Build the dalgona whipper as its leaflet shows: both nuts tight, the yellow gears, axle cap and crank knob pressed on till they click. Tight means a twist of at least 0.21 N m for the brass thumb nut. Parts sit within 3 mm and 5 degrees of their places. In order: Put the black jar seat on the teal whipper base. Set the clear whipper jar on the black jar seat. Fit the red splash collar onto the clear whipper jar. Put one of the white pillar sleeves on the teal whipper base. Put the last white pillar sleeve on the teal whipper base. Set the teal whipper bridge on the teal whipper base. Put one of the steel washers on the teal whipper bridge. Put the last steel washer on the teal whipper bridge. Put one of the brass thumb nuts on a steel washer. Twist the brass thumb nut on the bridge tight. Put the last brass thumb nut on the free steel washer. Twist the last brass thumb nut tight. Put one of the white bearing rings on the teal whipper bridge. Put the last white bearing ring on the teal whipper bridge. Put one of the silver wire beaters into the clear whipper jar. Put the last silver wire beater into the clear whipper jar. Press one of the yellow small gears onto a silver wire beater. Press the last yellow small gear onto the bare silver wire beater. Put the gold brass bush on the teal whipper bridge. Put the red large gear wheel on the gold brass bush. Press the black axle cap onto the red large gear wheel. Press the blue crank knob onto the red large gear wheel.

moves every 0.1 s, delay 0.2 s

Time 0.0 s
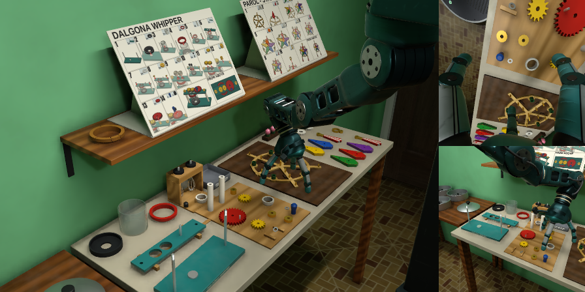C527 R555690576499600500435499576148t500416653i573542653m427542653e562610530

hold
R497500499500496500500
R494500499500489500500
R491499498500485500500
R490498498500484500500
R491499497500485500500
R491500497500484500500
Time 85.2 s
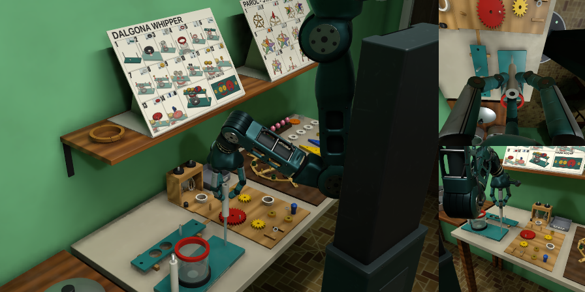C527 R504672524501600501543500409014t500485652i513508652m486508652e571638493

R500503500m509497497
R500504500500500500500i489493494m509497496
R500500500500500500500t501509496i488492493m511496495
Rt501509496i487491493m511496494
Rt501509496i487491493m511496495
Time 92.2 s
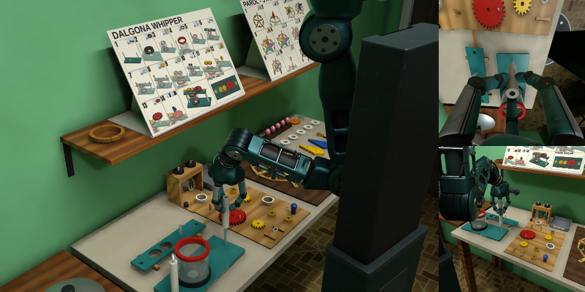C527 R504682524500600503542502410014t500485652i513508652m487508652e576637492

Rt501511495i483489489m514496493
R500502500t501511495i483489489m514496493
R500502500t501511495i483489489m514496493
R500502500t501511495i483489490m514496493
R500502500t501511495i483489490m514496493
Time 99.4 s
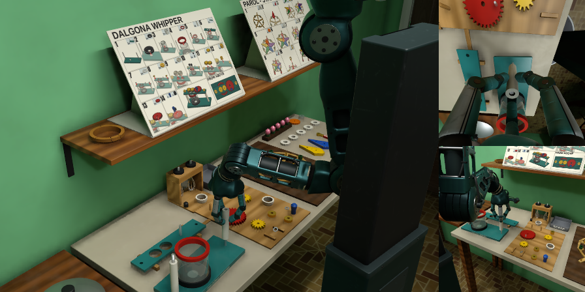C527 R504692524500600503543502410014t500485652i513508652m487508651e577637492

Rt501511495i482489489m515497493
Rt501511495i482489489m515497493
Rt501511495i482489489m515497493
Rt501511495i482489489m515497493
Rt501511495i482489489m515497493
R501501500t501511495i482489489m515497493
R501503500t501511495i482489489m515497493
R501505500t501511494i482489489m515497493
R501506500t501511494i482489489m515497493
R501506500t501511494i482489489m515497493
R501506499t501512494i481489488m516497492
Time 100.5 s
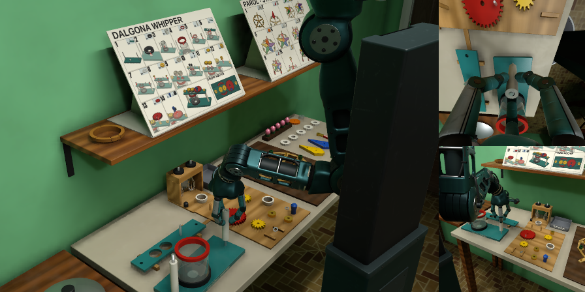C527 R504693524500600503543502410014t500485652i513508652m487508651e577637492

R501506499t501513493i480488487m518496491
R501505499t501515492i478487485m520494489
R501505499t501516492i477486485m521494489
R501506499t501516492i478487486m521494489
R501505499t501516492i479487487m521494489
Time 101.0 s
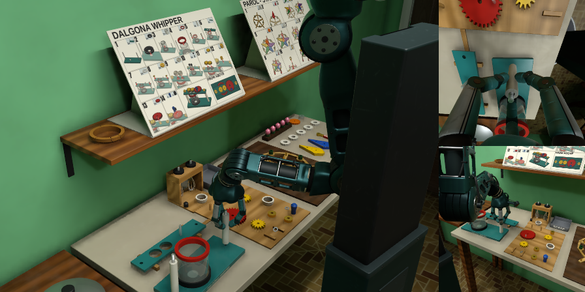C527 R504696524500600503542503410013t500485652i513507652m487508651e577637492

R501504499t501516492i479487487m521494489
R501504500t501516492m521494489
R501504500t501516492i479487486m521494489
Rt501515492i478487486m521494489
R501501499t501515492i479487487m521494489
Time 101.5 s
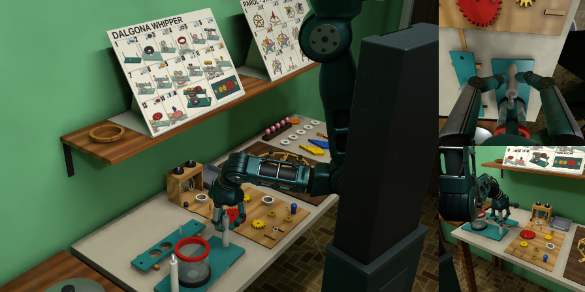C527 R504699524500600503543503410013t500486652i513508652m487507651e577637492

Rt501515492m521494489
Rt501515492m521494489
R500500500t501515492m521494489
Rt501515492m521494489
Rt501515492i479487486m521494489
Rt501515492i479487486m521495489
Rt501512494i483489490m516494492
Rt500505498i493496497m507498497
Rt500499500i501500500m499500500
Rt500499500
Rt500498500i501501500m499501500
Rt500498500i502501500m498501500
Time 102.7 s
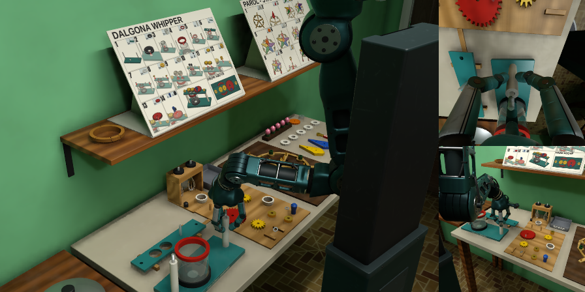C527 R504699524500600503543502410018t500483652i515509653m485508652e576637492

Rt500495500i504503500m496503500
Rt500489500i509505500m490506500
Rt500491500m492505501
hold
Rt500498500
hold
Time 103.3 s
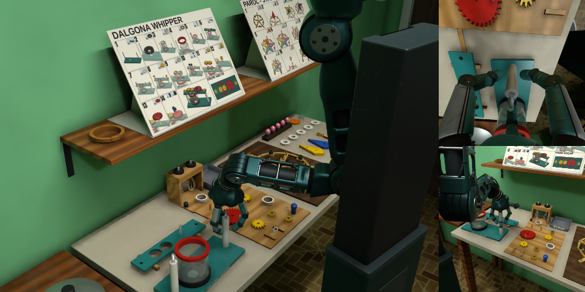C527 R504699524500600503543502410039t500472652i524514653m476514653e576637492

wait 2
R500488499499500500500
R501477498
R501472499499500499500
R500471500498500499500
R499470501498500499500
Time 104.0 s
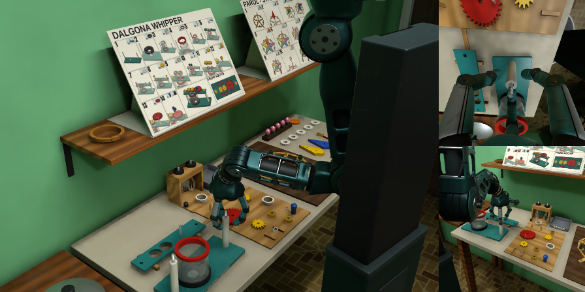C527 R505691524500600502543501410040t500472653i524514653m476514653e577637492

R498473502499499499500t500498500i502501500m497501500
R488483504499495499500t500495500i504503500m495503500
R478494506500491500500t500498500i502501500m498501500
R474500506500489500500t500494500i505503500m495503500
R474502506500488500500t500498500i502501500m498501500
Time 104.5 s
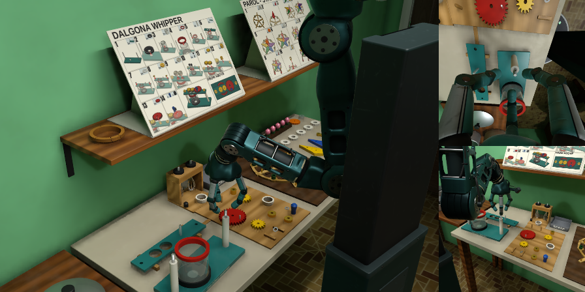C527 R500680525501600500549499413047t500468653i527516653m473516653e570638492

R474510504500489500500t500493500i506504500m494504500
R474517502500490500500t500498500i502501500m498501500
R474520501500490500500t500494500i506503500m494503500
R473520501500490501500t500498500i502501500m498501500
R472520500500490501500t500493500i506504500m494504500
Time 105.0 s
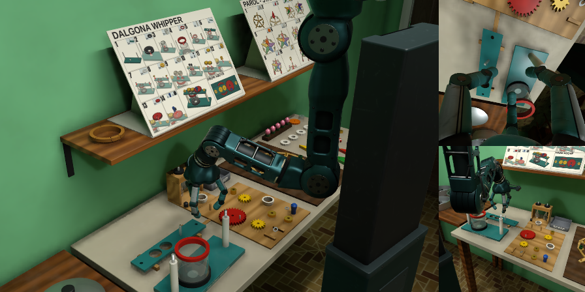C527 R485686527502600500566498425059t500462653i532519653m468519653e559640496

R473521500500491501500t500490500i509505500m491505500
R478526499500493501500t500485500i513508500m487508500
R482532499500495501500t500483500i515509500m485509500
R484536498500496501500t500486500i513507500m487507500
R485535498500497500500
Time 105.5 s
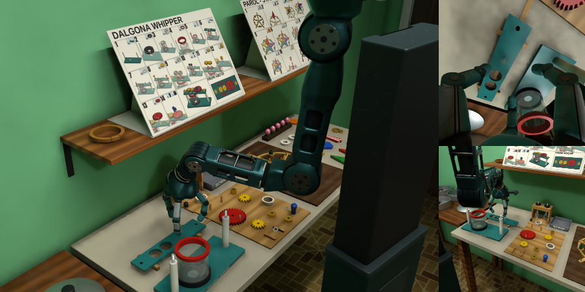C527 R472700527502600500576499435092t500445653i547527653m453527653e549639498

R491522499500498500500i504502499
hold
R500500500
hold
R501500500t500503499i498499500m501499499
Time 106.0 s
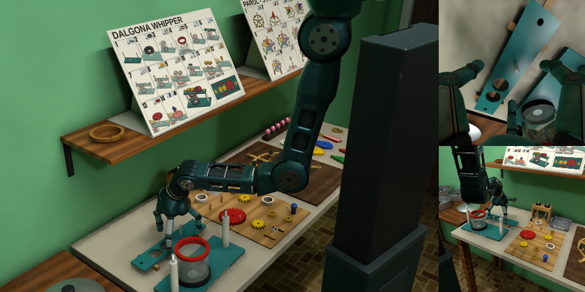C527 R468710526502600500578498438110t500437653i555532652m446531653e544639499

R501504500500500501500t500506500i496498501m502499500
R501509501501500501500t500511500i489494501m509495500
R501511501t500501500i498499500m502499500
R501510500t500504500i492495500m509495500
R501506499500500501500t500495500i504503500m497502500
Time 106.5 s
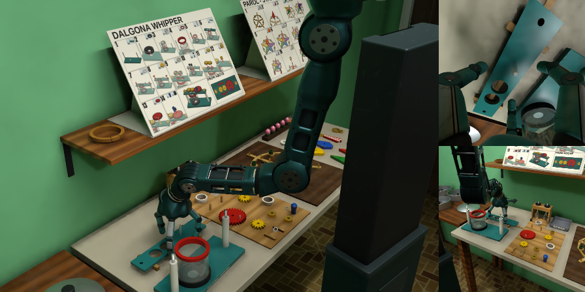C527 R468713526501600500578500438095t500445653i548528653m451528653e544639499

hold
hold
hold
Rt500504500i499499500m502499500
Rt500506500i497498500m504498500
hold
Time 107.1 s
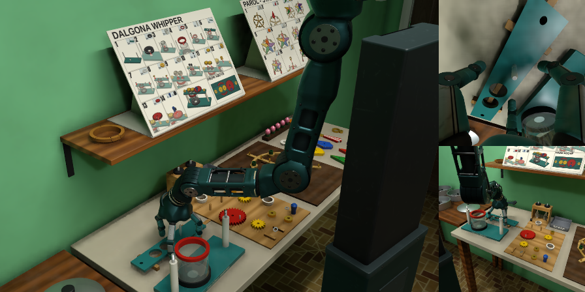C527 R468714526500600500578500438102t500441653i552530653m449530653e545639499

Ri497498500m504498500
Ri497498500m504498500
Rt500501500i497498500m504498500
Rt500504500i496498500m504498500
Rt500504500m504498500
Rt500505500i496498500m504498500
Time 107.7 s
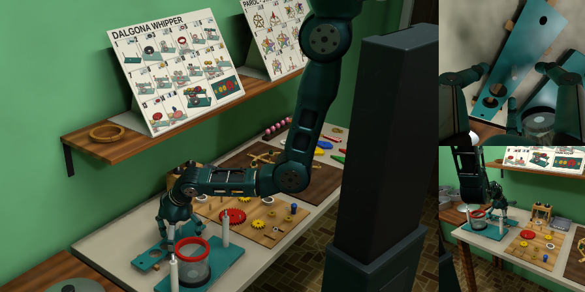C527 R468714526500600500578500438090t500447653i546527653m455526653e545639499

Rt500505500i496498500m504497500
Rt500505500i496498500m504497500
Rt500501500i496497500m505497500
Ri495497500m501500500
hold
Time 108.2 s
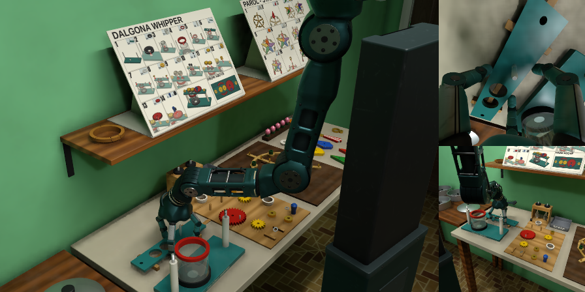C527 R468714526500600500578500438078t500453653i541524653m460523653e545639499

Ri495497500
Ri495497500
hold
Rt500505499i494497498m506497499
R499501500t500513498i485491495m516491496
R499502501t500521495i476486491m524486492
Rt500523494i476486491m523487492
R500501500t500525494i480488493m517489494
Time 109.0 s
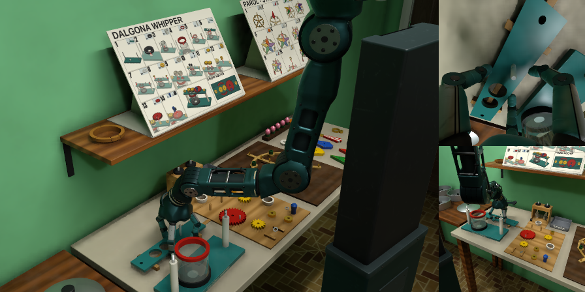C527 R468714526500600500578500438068t500452652i533519652m465520652e544639499

Rt500524495i483489494m512492496
Ri486489494m510492496
Ri486489494m510491496
Ri487488494m510491496
Ri487487494m510490496
Ri488487494m509490496
Ri488486494m509489496
Ri488485494m508488496
R501500500i489484494m508488496
R501496500i489484494m507488496
R501492499i490484495m507487497
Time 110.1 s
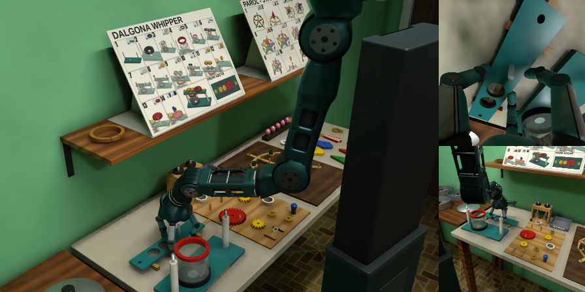C527 R468715526499600501578501438061t500450652i529517651m471517650e545639499

R499488500i490484495m507487497
R499486500i491483495m506487497
R501477499i491483494m506487496
R504467498i491483494m505487496
R505462497i492483495m505486497
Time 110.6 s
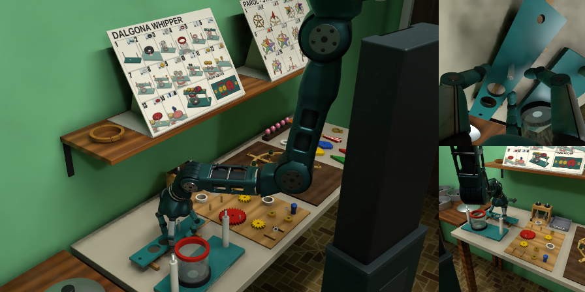C527 R469708526500600500578500438062t500450652i529517651m471517651e546639499

R506462496i492482495m504486497
R508465492500498500500i493482495m504486497
R512469488500496499500i493483495m504486496
R512471487500495499500i493483495m503485496
R511472486500496500500i493483496m503485497
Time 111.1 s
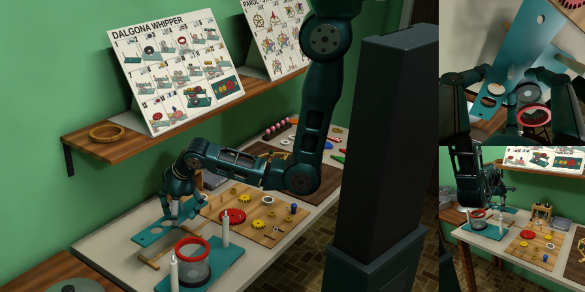C527 R473689522500600501580500440062t500450652i529517651m471517651e552640497

R516480482500498500500i493483495m503485497
R523489477i493483495m503485497
R526494476t500525494i493483495m503485497
R525495477i493483495m503485497
R520498482i493483495m503485497
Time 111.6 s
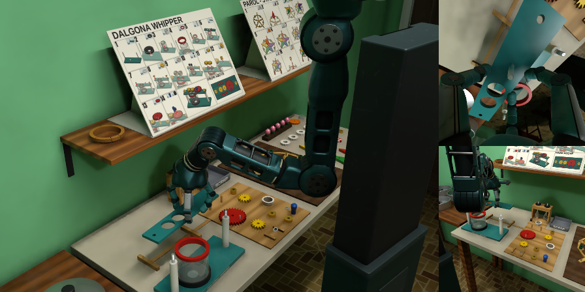C527 R483680512500600501582501443062t500450652i529517651m471517650e562639496

R514502486i493483495m503485497
R511504489i493483495m502485497
R510504490i493483495m502485497
R509503490i493483495m502485497
R509501490i493483495m502485497
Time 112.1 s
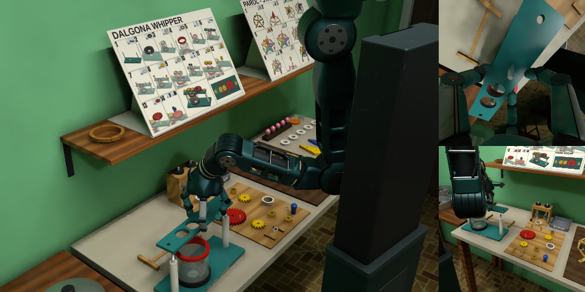C527 R492680504500600501582500443062t500450652i529517651m471517650e571638497

R506500494i493483495m502485497
Ri493483495m502485497
Ri493483496m502485498
Ri493483496m502485498
Ri493483495m502485497
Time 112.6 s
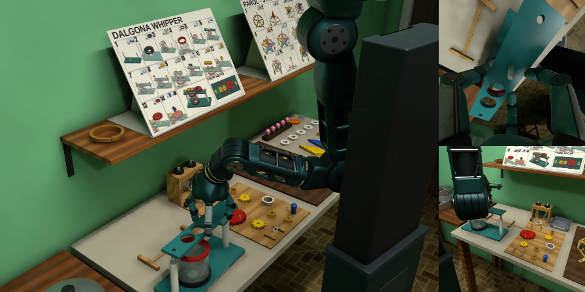C527 R494681502500600501582500443062t500450652i529517651m471517650e573638498

R500500500i493483495m502485497
R499500500500499501500i493483495m502485497
R499500500500499502500i493483495m502485497
R499500500500500502500i493483496m502485498
R499500500i493483496m502485498
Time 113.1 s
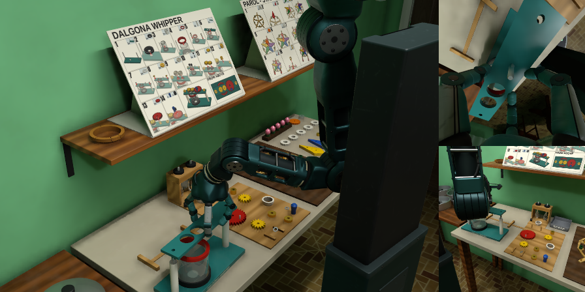C527 R494681502499600501583501444062t500450652i529517651m471517650e573638498

Ri493483496m502485498
Ri492483495m502485497
Ri492483495m502485497
Ri492483495m502485497
R500500499i492483495m502485497
Ri492483496m502485498
R500501499i492483496m502485498
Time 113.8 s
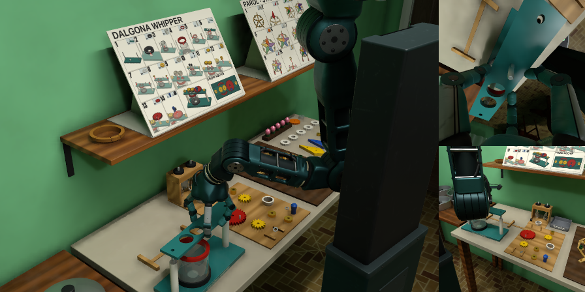C527 R493682501498600501583502444062t500450652i529517651m471517651e574638499

R501501500i492483496m502485498
R501502500i492483495m502485497
R500503500i492483495m502485497
R500503500i492483495m502485497
R500502500500501501500i492483495m502485497
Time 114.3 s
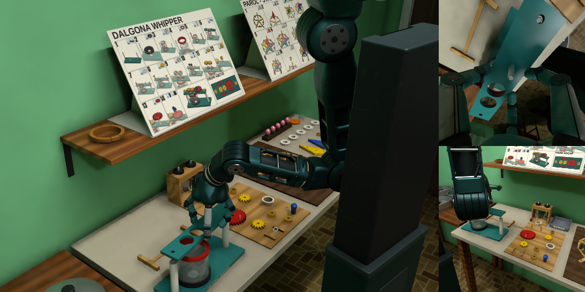C527 R493683501498600501583502444062t500450652i529517651m471517651e574638499

R501502500i492483495m502485497
R501503499500500500500i492483495m502485497
R500504499i492483495m502485497
R500505500t500524495i482489492m516490493
R500505501
